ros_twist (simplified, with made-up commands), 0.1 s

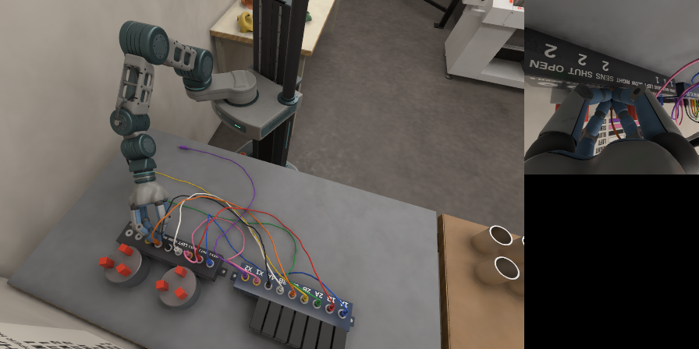R 669 254 71, 46 65 -61, -34 76 56, 7, tips 0 -12 157, 12 0 157, 0 14 158, -14 0 158. Base. Camera 672 662 806, -42 -36 -83, -67 74 2

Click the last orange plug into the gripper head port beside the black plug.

twist: {linear: {x: -0.001, y: -0.006, z: 0.013}, angular: {x: -0.70, y: 0.45, z: -0.07}}
gripper: {position: 0.000}
thumb: {thumb_x: 0.000, thumb_y: 0.000, thumb_z: 0.000}
index: {index_x: 0.000, index_y: 0.000, index_z: 0.000}
middle: {middle_x: 0.000, middle_y: -0.011, middle_z: -0.011}
ring: {ring_x: 0.000, ring_y: 0.000, ring_z: -0.011}
cmd_vel: {linear: {x: 0.000, y: 0.000}, angular: {z: 0.00}}
